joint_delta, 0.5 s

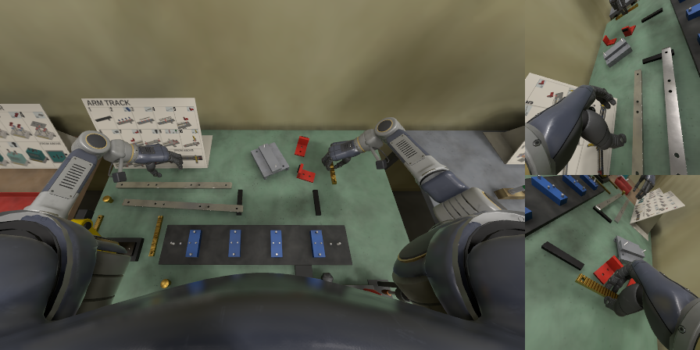R joints 57 58 -89 57 100 -73 -95, 487 -286 83, 1 0 -100, 6 100 0, 11, tips 15 33 124, 24 59 126, 6 60 125, -10 42 56, -22 42 51. L joints 82 58 -91 78 94 -68 -71, 443 351 133, 0 0 -100, -50 87 0, 62, tips 15 -8 124, 24 -85 125, 7 -85 125, -10 -40 66, -21 -39 59. Torso joints 754. Base. Head 0 62. Camera 98 0 746, 47 0 -88, 0 -100 0

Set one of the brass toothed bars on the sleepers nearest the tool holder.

R506508504516499491514489t501513496i498493498m500496498r500500500l500500500 L500500500500500500500501t500500500i500500500m500500500r500500500l500500500 B500500500 E500500
